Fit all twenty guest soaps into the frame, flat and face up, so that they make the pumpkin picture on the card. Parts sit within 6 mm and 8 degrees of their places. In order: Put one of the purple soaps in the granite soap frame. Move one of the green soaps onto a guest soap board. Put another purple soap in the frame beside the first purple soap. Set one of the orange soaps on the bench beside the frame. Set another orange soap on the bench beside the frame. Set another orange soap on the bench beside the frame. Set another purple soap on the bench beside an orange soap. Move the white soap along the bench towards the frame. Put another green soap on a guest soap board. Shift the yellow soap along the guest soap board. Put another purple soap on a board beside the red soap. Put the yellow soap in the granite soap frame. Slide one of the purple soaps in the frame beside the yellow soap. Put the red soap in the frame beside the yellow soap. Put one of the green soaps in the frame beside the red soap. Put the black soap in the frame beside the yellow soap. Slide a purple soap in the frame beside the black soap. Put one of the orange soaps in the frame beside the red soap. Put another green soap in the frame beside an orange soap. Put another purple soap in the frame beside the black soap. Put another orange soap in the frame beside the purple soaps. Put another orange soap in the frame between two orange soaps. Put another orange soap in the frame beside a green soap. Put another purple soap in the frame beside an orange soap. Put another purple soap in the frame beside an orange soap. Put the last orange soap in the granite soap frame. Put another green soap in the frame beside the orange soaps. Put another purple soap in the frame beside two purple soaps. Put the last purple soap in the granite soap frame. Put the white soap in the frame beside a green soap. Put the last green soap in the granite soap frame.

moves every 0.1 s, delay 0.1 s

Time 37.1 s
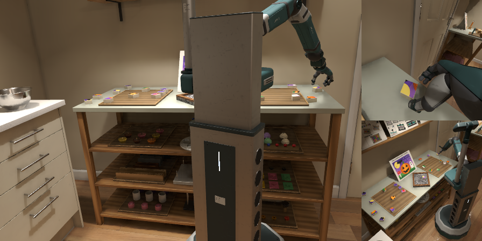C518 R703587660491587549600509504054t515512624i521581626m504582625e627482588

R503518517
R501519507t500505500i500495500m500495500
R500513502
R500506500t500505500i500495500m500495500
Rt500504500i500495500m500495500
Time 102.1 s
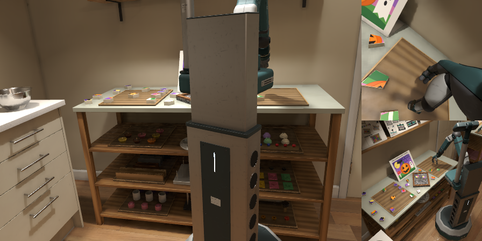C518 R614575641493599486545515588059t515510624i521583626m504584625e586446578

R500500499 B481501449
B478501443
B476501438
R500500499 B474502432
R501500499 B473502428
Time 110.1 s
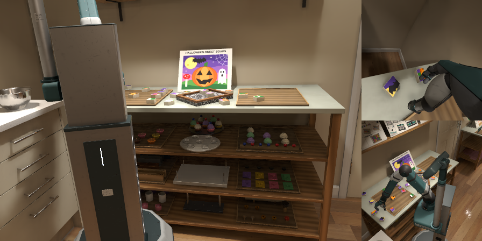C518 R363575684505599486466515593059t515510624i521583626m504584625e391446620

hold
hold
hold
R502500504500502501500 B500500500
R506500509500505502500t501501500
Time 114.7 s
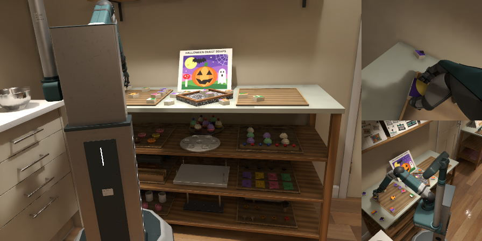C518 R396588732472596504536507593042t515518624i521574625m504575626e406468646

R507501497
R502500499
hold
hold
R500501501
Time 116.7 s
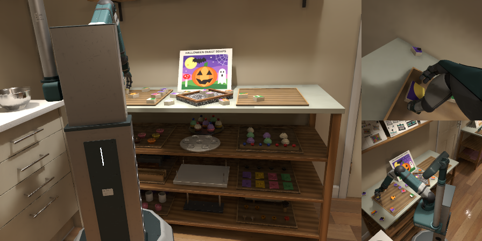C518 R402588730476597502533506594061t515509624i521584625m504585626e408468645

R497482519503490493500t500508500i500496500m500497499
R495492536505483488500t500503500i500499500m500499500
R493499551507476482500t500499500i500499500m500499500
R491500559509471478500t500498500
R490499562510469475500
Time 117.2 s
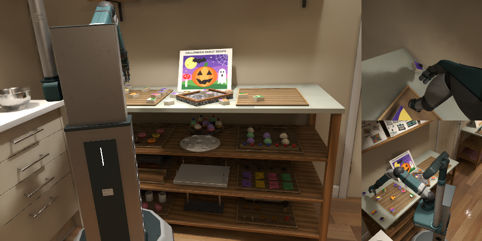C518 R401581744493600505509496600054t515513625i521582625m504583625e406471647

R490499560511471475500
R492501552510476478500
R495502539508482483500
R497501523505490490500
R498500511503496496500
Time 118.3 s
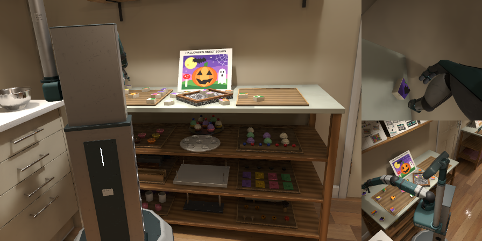C518 R398581777530591527454489588055t515512625i521582625m504582625e403498658

R499502501
R499505503
R498510505
R497515506
R498522504
R499525502
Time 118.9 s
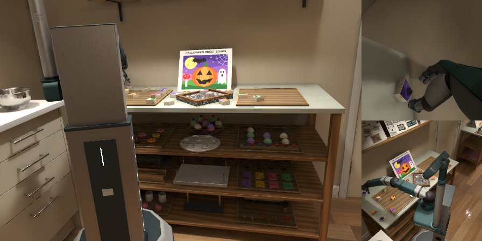C518 R397585779530591527454489588055t515512625i521582625m504582625e402504659

R500523501
R500519500t500505500i500495500m500495500
R500513500
R500506500i500495500m500495500
Rt500504500i500495500m500495500
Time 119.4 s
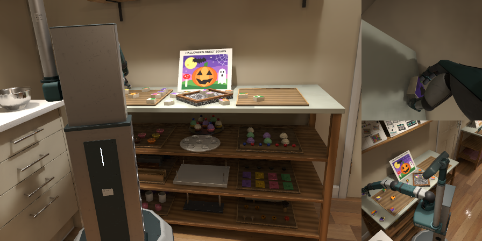C518 R397595779530591527454489588050t515514625i521579625m504580625e402514660

Rt500504500i500495500m500495500
Rt500504500i500495500m500495500
Rt500504500i500495500m500495500
Rt500499500i501500500m500495500
Rt500502500i500499500m499500500
Rt500507499i500496499
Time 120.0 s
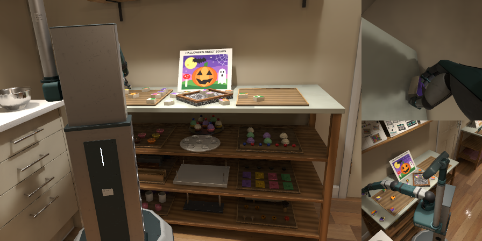C518 R397596779530591527454489588038t515519625i521572626m504571625e402515660

Rt501511498i500494499m500499499
R500499500
R500493499i500493499m501496499
R500486499t500508499
R499476499500500500500i499493499
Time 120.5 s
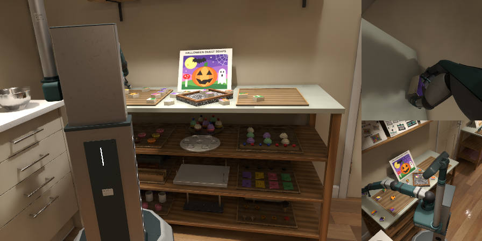C518 R397596779530591527454489588037t515520624i522572626m504572625e402513660

R499469500
R500477496
R504489490
R511497476500501500500
R517499460500502500500
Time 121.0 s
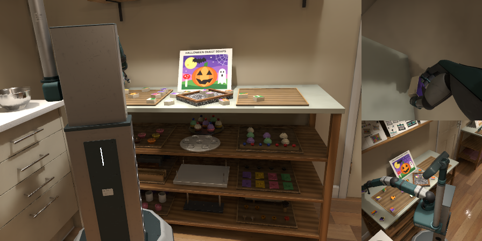C518 R397584777530591528454488588037t515519625i521571626m504571625e402501659

R522499445499503500500
R527499437499504500500
R529500435499505500500
R529501436499505500500
R530501436499505500500
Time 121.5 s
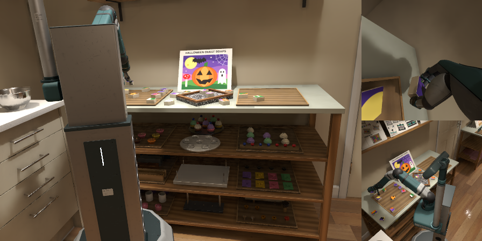C518 R408584748531591527459488590037t515519625i521571626m504571625e407473649

R530501435499506500500
R531501434499507500500
R531502435499507500500
R530502434498507500500
R530501434498508500500
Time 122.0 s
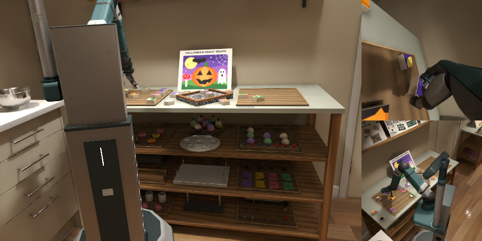C518 R423584712533591523469487594037t515519625i521571626m504571625e414458637

R529504437499509500500
R527509445499508500500
R520513462499506499500
R514513477500504499500
R509510489
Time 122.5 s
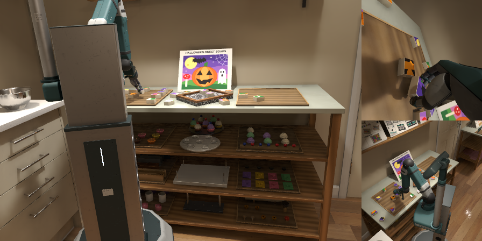C518 R434587683536592518482488598037t515519625i521571626m504571625e421454631

R504506496499501500500
hold
R501501500
hold
Rt501510499i500495499m500498500
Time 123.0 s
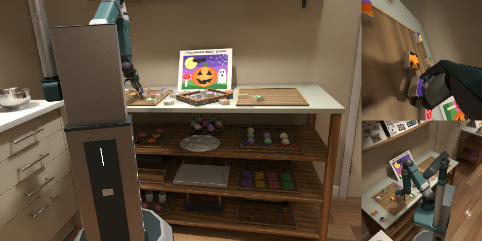C518 R437590678537592516485489598037t515519625i521571626m504571625e423456633

hold
R501501500
R501503500500501500500
R501507500501501501500
R500510500501502501500t501507499i500495499
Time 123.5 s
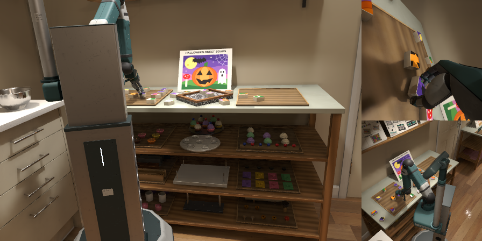C518 R437591678537592516486488598037t515520625i521572626m504571626e424457634

R500508500500501501500t500502500i500498500m500499500
R501504500t500499500i500501500m500501500
Rt500497500i500503500m500504500
Rt500495500i500505500m500506500
Rt500489500i500512500m500511500
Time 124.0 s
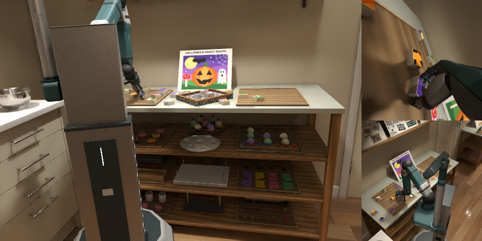C518 R438594678536592516487488598041t515517625i521574626m504574626e425460637

Rt500493500i500509500
Rt500496499
hold
R500495500
R499487500
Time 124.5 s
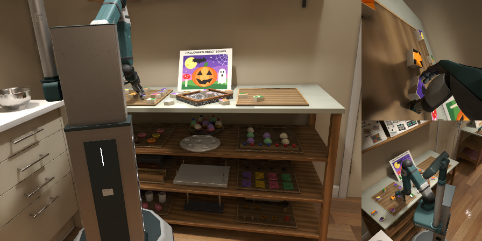C518 R437594678536592516487488598059t515510624i521584626m504584626e425460637

R499473500500501501500
R498459500498502503500
R490460502494506510500m500499500
R480471505489511517500i500499500
R475485509486515521500
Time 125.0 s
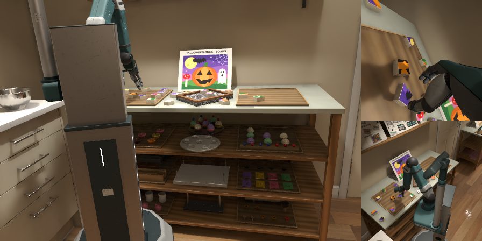C518 R435579678530595511492491599059t515510624i521584626m504584626e419446622

R473495511484518521500
R479499508487515516500
R487499505492509508500
R493500502496504504500
R497500501499501501500
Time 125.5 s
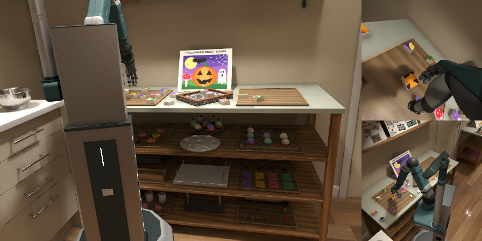C518 R423575682499599486517514598058t515510624i521583626m504583626e415443617

hold
hold
hold
B494500494
B482500482
R501499498 B468501467
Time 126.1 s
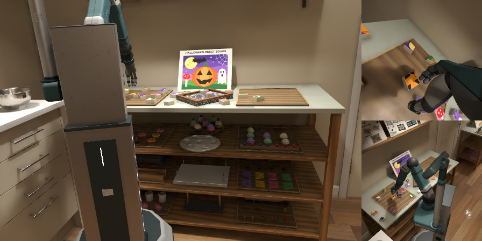C518 R423576682497599485518515597058t515510624i521583626m504583626e415443617

B456502454
R501499498 B447503446
B442503442
R500500499 B441503441
B445503444
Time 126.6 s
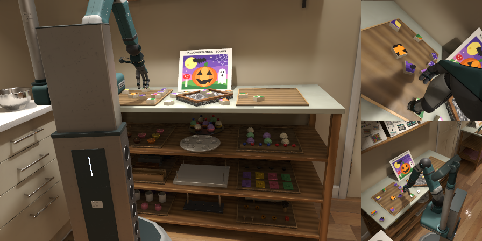C518 R445576652495599485535516592058t515510624i521583626m504583626e426443590

B452502452
B463501464
B477501477
R500501502 B492500488
R500501503 B506500487
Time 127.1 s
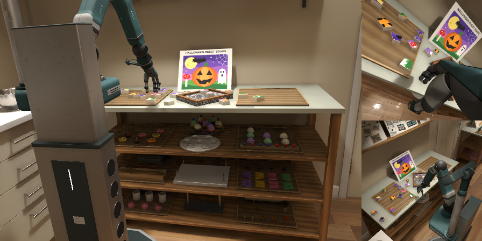C518 R460575622493599487549515586058t515510624i521583626m504583626e431443564

R500501502 B519500472
B528499454
R502501501 B533499443
R502500500 B534498441
B531499447
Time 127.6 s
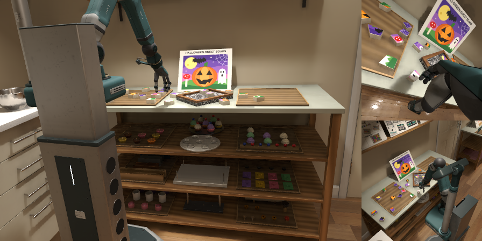C518 R473576624491599487558515580058t515510624i521583626m504583626e440443571

B523499462
B512500480
R498499499 B509500491
B519500489
B534499478
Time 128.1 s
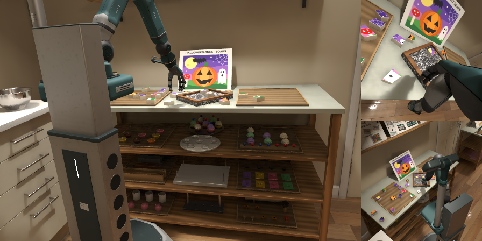C518 R493575625489599489569515571058t515510624i521583626m504583626e450443576

B546499469
B551498466
B549498467
B540499473
B527500484
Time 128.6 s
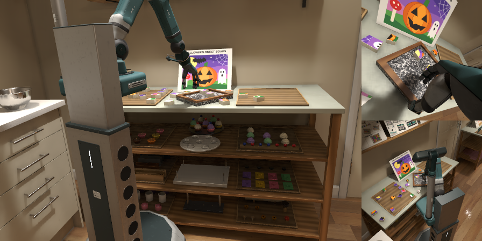C518 R514576636488599490576515563058t515510624i521583626m504583626e467443592

B511500493
hold
hold
hold
hold
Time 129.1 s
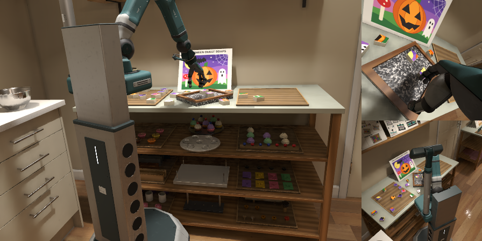C518 R520575639488599491578515561058t515510624i521583626m504583626e472443597

hold
hold
hold
hold
hold
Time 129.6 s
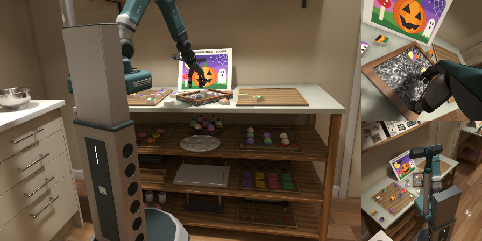C518 R520575639488599490578515561058t515510624i521583626m504583626e472443597

hold
R500501500e504498503
Re507496506
Re508495507
Re509494507
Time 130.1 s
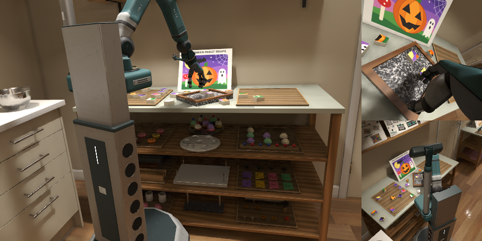C518 R520576639488599490578515561058t515510624i521583626m504583626e473442598

Re510494508
Re511494509
Re512493510
Re513493511
Re514494511
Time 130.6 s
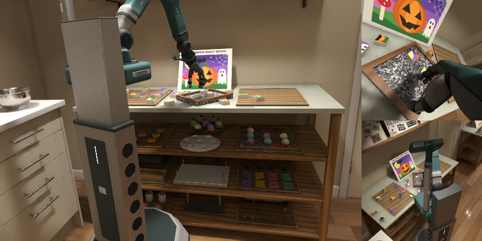C518 R520576639488599490578516561058t515510624i521583626m504583626e479438602

Re513494511
Re513495510
Re512495510
Re512496510
Re512496509
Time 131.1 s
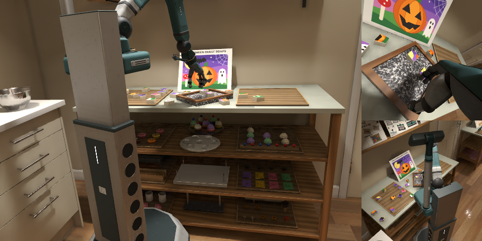C518 R520576639488599490578516561058t515510624i521583626m504583626e486435608

Re511496509
Re511497509
Re510497508
Re508498507
Re506498505
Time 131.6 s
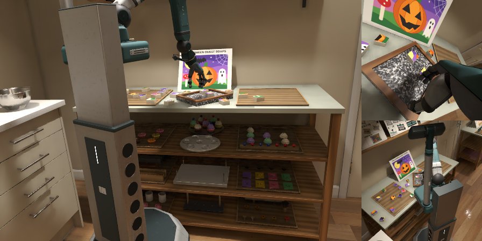C518 R520576639488599490578515561058t515510624i521583626m504583626e492433613

R500499500e505498504
Re504498503
R500499500e503498502
Re502499501
hold
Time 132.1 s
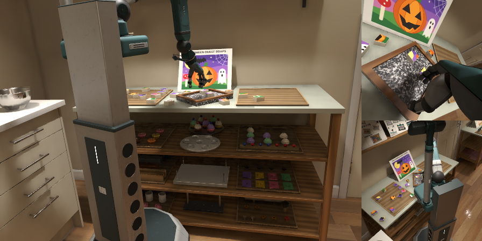C518 R520576639488599490578515561058t515510624i521583626m504583626e495432615

hold
hold
R497499502
R491499506501499500500t500501501
R477499516502496500500
R462500527503494501500t500501500
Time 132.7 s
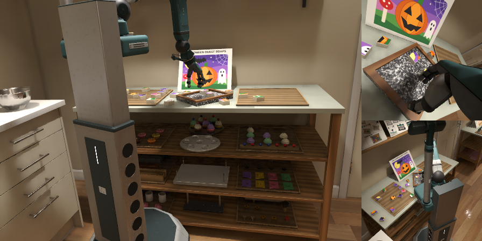C518 R518576641488599491577515562058t515510624i521583626m504583626e494432616

R451501537505492501500
R444502543506491502500
R442501544506490503500
R441500543506490503500
R440499543506490503500
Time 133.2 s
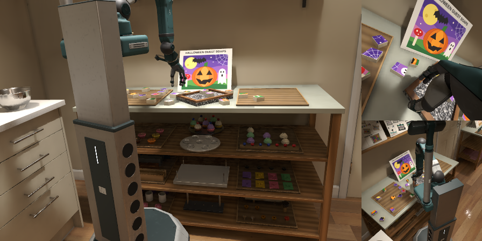C518 R494576660487599497567511574057t515511624i521583626m504583626e479433630

R439499544505490504500
R438500544505491505500
R439501545505492505500
R439501545505493506500
R438500545505494506500
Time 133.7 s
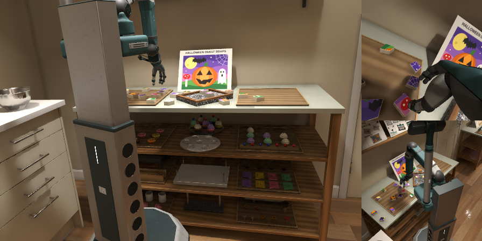C518 R460576687479598504551507586057t515511624i521583626m504583626e458436642

R438501545505494506500
R439505544504495506500
R440510543504496506500
R441513541503497507500
R447514536503498506500
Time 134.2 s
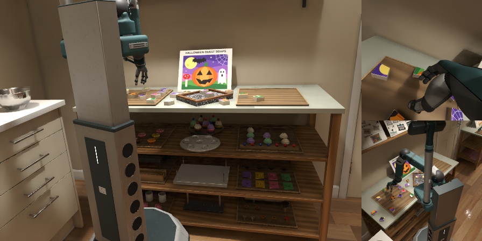C518 R428579711468594508542506591057t515511624i521583626m504583626e438444649

R456512530503498505500
R472508519502499504500
R486505509
R495502504
hold
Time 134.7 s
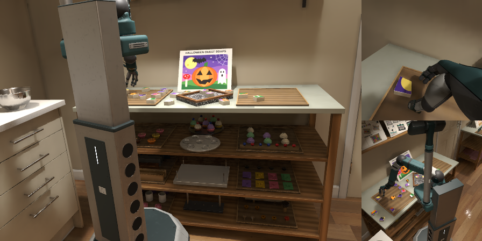C518 R411584723461592510539506592057t515511624i521583626m504583626e428455652

R500500500
hold
R499500500
R494500504500499500500
R488501509501498500500
R482507513501498500500
R479513515500497501500
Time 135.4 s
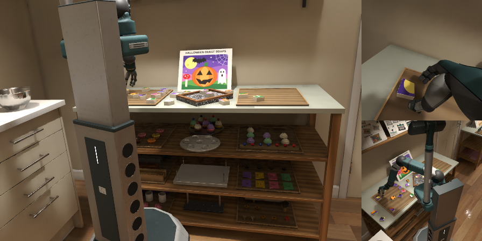C518 R409584724461592510538506592057t515511624i521583626m504583626e426457653

R485518510
R494519503t500505500i500496499m500495499
R499513500
R501506500t500505500i500495500m500495500
Rt500504500i500495500m500496500
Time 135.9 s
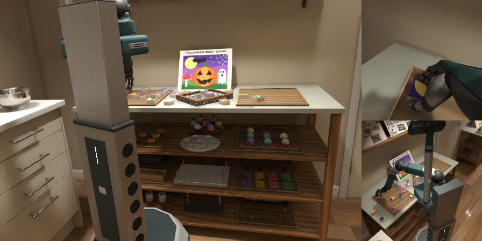C518 R402592729460591509535506593053t515513624i521581625m504580625e423467654

Rt500504500i500495500m500496500
Rt500504500i500495500m500495500
Rt500499500i500496500m500495500
Rt500502500i500499500m499500500
Rt500507499i500498499m500500499
